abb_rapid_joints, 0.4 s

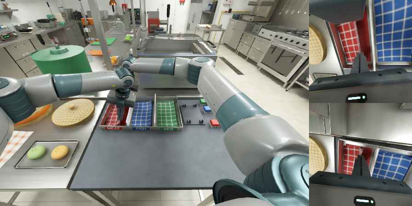R joints 89 27 -93 77 94 -72 -104, 740 -110 36, 11 23 -97, -43 -87 -25, 2. L joints 94 1 -101 82 -93 91 -125, 620 -51 37, 11 22 -97, -43 -87 -25, 2. Torso joints 688. Base. Camera 134 -37 541, 68 -32 -66, -42 -91 0
T_ROB_R: MoveAbsJ [89.0,27.1,-93.5,77.4,93.5,-71.6,-104.3], vmax, fine, tool0;
T_ROB_R: g_MoveTo 2.3;
T_ROB_L: MoveAbsJ [94.0,1.0,-100.9,82.5,-93.4,91.5,-124.8], vmax, fine, tool0;
T_ROB_L: g_MoveTo 2.3;
Set_torso [688.2];
Set_base [0.0,0.0,0.0];

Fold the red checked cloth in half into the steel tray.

T_ROB_R: MoveAbsJ [87.9,28.7,-93.5,78.9,92.8,-70.4,-104.4], vmax, fine, tool0;
T_ROB_R: g_MoveTo 0.0;
T_ROB_L: MoveAbsJ [93.2,-0.5,-101.6,81.6,-94.0,91.2,-123.9], vmax, fine, tool0;
T_ROB_L: g_MoveTo 0.0;
Set_torso [689.2];
Set_base [-0.1,-0.1,0.0];
